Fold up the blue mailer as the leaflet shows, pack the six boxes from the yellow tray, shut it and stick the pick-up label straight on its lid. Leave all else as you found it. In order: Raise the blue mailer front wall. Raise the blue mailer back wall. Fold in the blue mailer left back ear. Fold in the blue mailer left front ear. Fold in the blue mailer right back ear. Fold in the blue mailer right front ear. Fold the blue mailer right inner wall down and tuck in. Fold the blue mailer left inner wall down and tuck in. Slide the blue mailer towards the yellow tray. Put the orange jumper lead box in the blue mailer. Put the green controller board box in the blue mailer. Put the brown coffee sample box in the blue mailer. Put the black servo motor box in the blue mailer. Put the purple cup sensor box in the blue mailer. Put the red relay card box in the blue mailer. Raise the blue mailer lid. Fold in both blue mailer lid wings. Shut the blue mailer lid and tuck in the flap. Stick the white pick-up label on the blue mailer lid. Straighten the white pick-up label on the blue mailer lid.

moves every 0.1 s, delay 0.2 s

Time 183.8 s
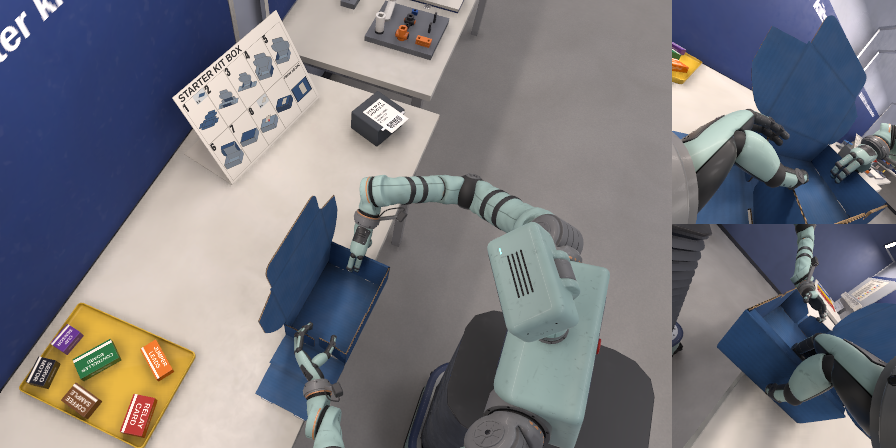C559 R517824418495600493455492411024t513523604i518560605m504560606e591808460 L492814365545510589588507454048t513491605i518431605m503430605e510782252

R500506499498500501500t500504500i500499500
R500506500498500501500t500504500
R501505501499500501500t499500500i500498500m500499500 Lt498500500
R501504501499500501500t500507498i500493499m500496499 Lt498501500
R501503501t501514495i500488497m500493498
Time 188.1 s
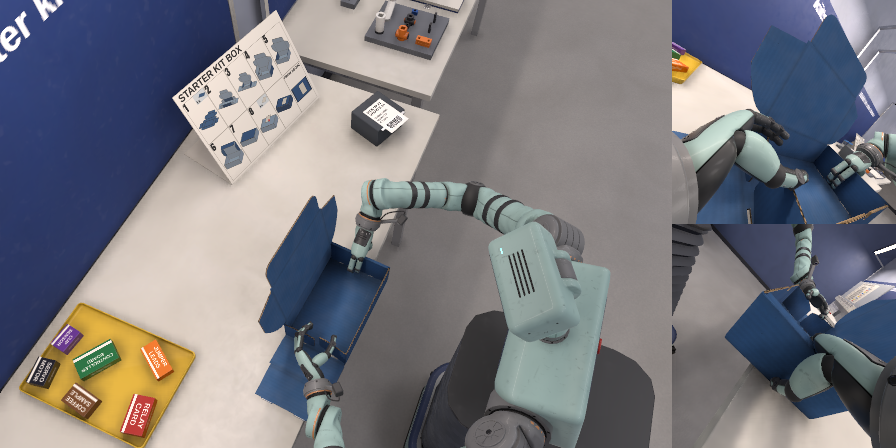C559 R517829418492599488454486412010t513531603i517553604m504554603e594814457 L492814365545510589588507454048t513491604i518431605m504431605e510782252

hold
R500499499t500502499
Lt499500501
Rt500503499i500498499
Rt500504499
R500501500 Lt499499500
R500502500
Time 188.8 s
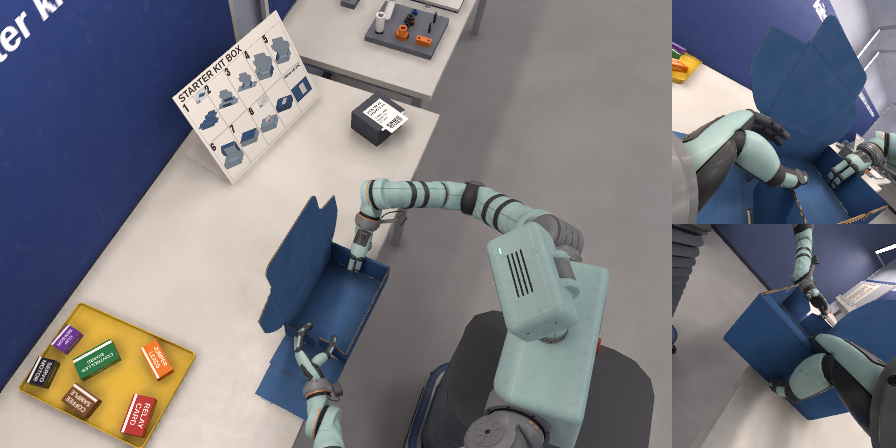C559 R517829418493599489454487412012t513530603i517554604m504555604e594813458 L492814365545510589588507454049t513492605i518431605m503431606e510782252

R500503499t500504499
R500504499 Lt499499500
R500504500t500505498 Lt499499499m497500499
R500505500i499498500m500498500
hold
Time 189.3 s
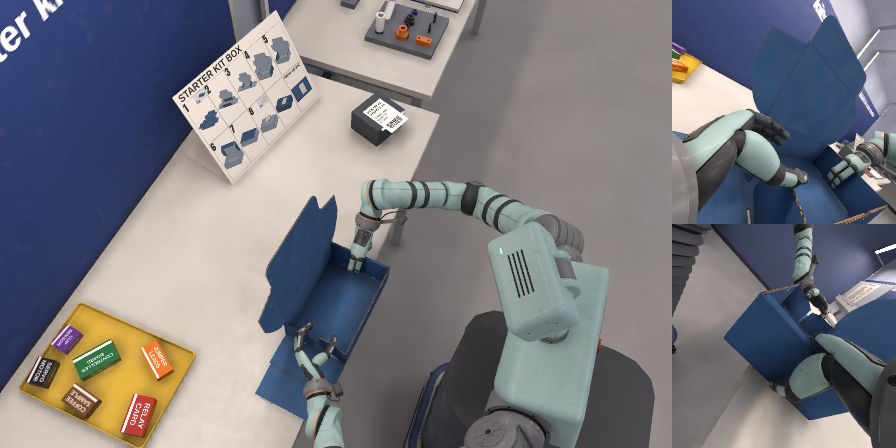C559 R517829418493599489454487412010t513531603i517553604m504554603e594814457 L492814365545510589588507454048t513491605i518431605m503430605e510782252

Rm500498500
Lm497501500
hold
Rt500496502i501503502m500500502
Rt500495502i501503501m500503502 Lm497501501
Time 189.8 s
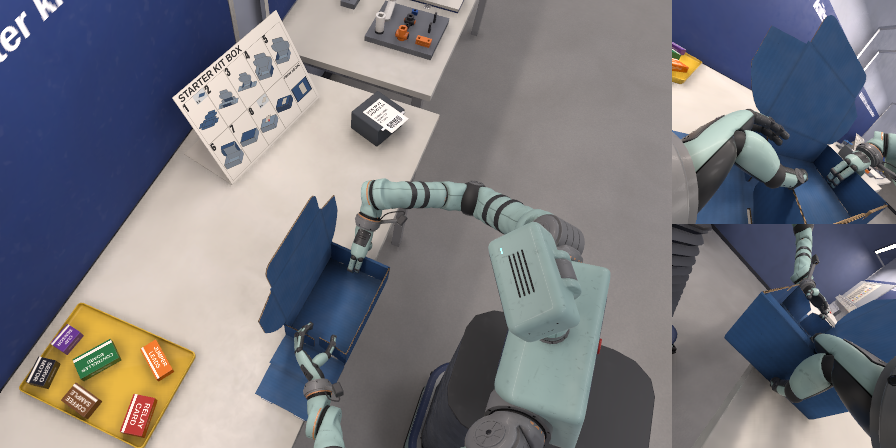C559 R517829418493599489454487412008t513532602i516552604m504553604e594814457 L492814365545510589588507454047t513490604i518431605m503430605e510782252

Rt501507498i501495499m500499500
Rt503521491i500485494m500493497 Lt498501501
Rt504528486i500481492m500490496
Rt503525487i500485493
Rt503524488m500494498
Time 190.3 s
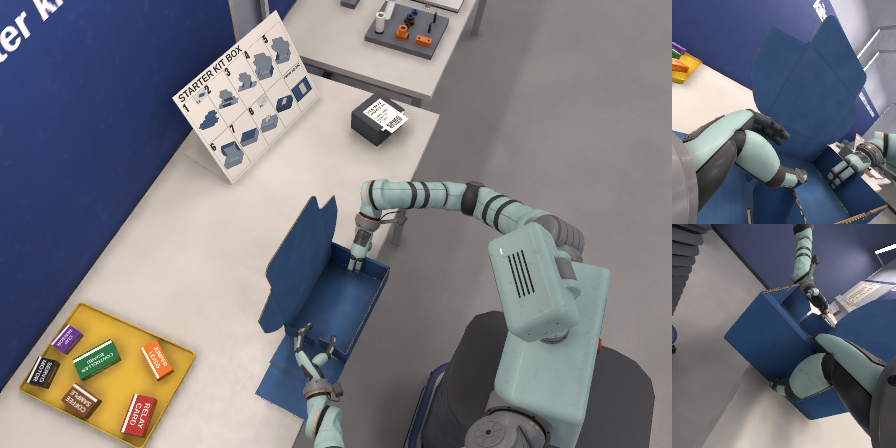C559 R517830418493599489454487412005t513532603i517549604m504551604e594814457 L492814365545510589588507454048t513491605i518431605m504430606e510782252

Rt503522489i498487495
Rt502520491i498489496m500495498
Rt502518492i498491497m500496498 Lm497501499
Rt502515494i500493498m500497499 Lt499499499
Rt501512495i500494498m500498499
Rt501511496i500495498
Rt501509497i500496499m500499500
Rt501508497i500497499
hold
Rm500499499
Rt501509497m500498499
Rt501510497i499496499 Lt498501500
Rt501512496i499495498m500497499 Lm496501501
R500505499
R500507499t501513495i500494498m500496499
R501508499t501512496m500497499
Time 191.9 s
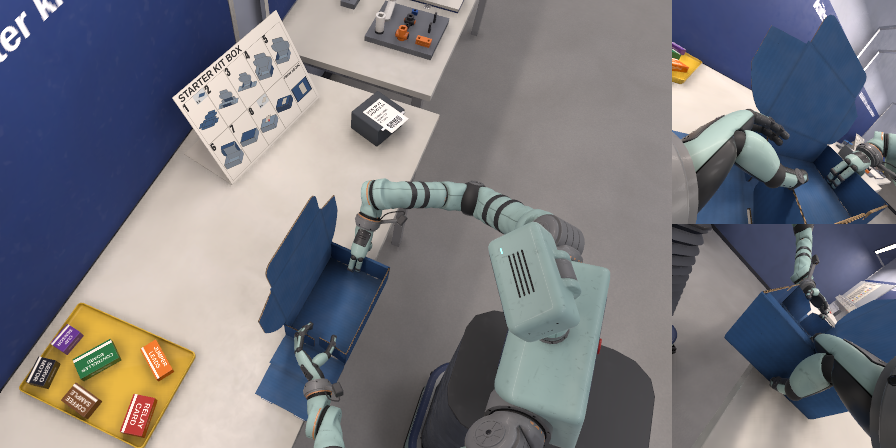C559 R517830418493599489454487412005t513532603i517550604m503550604e594814457 L492814365545510589588507454048t513491604i518431605m503430605e510782252

R501510499
R500511499t502511496m500498499
Rt501510497i500495499 Lm497501499
R500511499t501509497
Rt501508498i500496499
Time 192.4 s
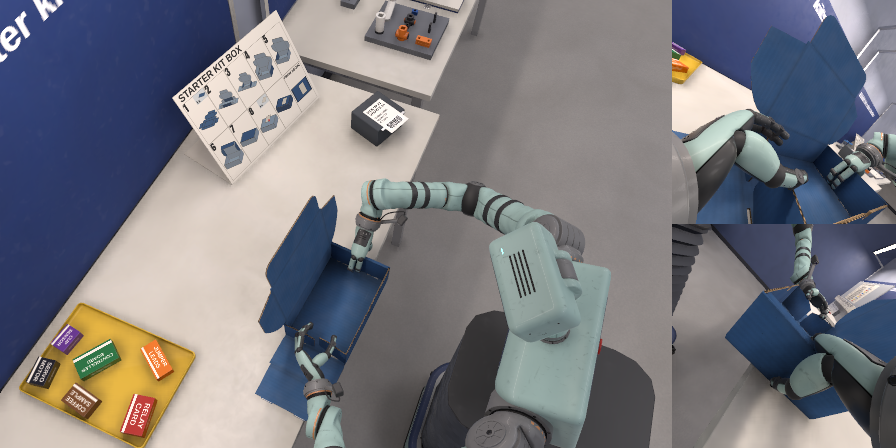C559 R517830418492599488454486412005t513533603i517550604m503550604e594814457 L492814365545510589588507454048t512491604i518431605m503430606e510782252

Rt501507498m500499500
Ri500497499 Lm497502500
Rt501505498i500498499
R500512499
R500513499t501504499m500499500
R500514499t501506498i500497499 Lt499501500
R500515499t501509497i500495498m500498499
R500516499
R500517499
Rt501510497
Ri499494498m501497499
Rt502511496
hold
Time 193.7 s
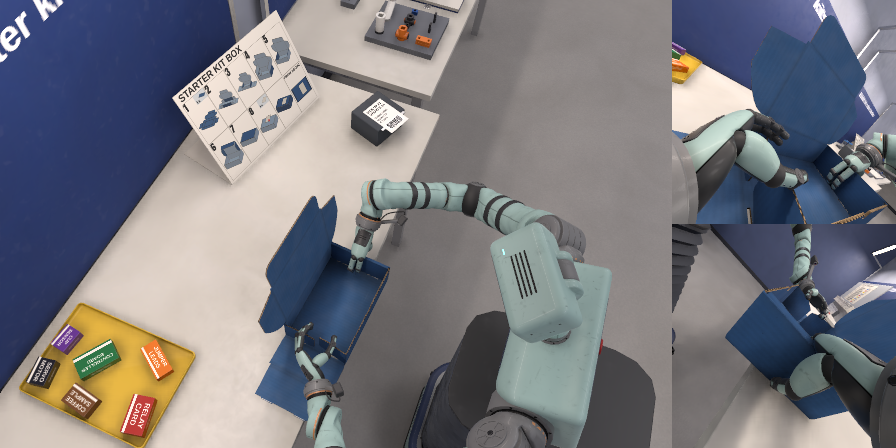C559 R517830418492599487454485412005t512532603i517550604m503550604e594814457 L492814365545510589588507454048t513491604i518431605m503430605e510782253

Rt501508497i500496499m500498499
R500516499t500502500i500499500m500499500
R500514499t500499500i500501500m500501500
R499511499t500499500i500501500m500502500
R499508500t500498500i500502500m500502500
R500504499t500498500i500502500m500503500
R500501499t500492500i500506500m500506500
R500498500t500487501i500512501m500510501 Lm497501500
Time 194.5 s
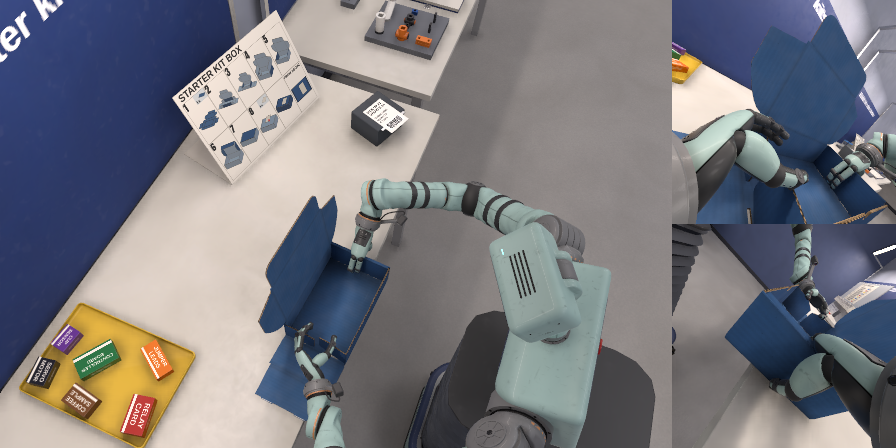C559 R517830418492599488454486412010t512530604i517552604m504553604e594814457 L492814365545510589588507454048t513491604i518431605m503431605e510782252

R500497500t500488501i500510501
R500497499t500491501
Rm500503500 Lt499500500m497500500
hold
Lt499499501
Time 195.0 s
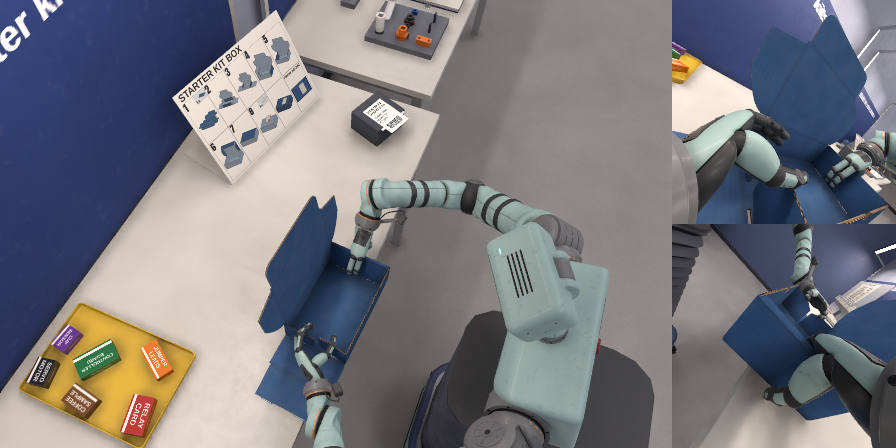C559 R517829418493599489454487412034t512517605i517563605m504563606e594813458 L492814365545510589588507454048t513492604i518431605m504431605e510782252

Ri501500500
Ri501499500m500499500 Lm497500500
Lm497499500
Lt499499499
R501499501503500499500
R501499502505500498500
R502499503505500497500
